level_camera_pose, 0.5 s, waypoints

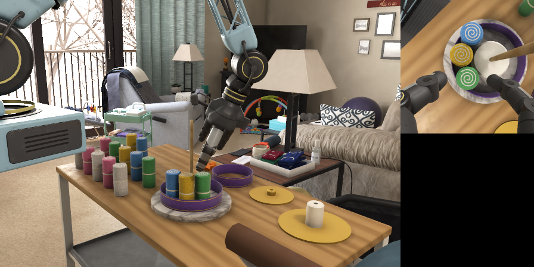R 14 309 959, -40 92 6, 14 0 99, 58, tips 0 -42 176, 30 125 157, 0 39 178, -30 124 157. Camera 473, 0 24 97, 100 -1 0
R503577490460592506514500599058t500500500i500500500m500500500r500500500

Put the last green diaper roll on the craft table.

R504591490460592506514500599058i500499501m500501500r500500501
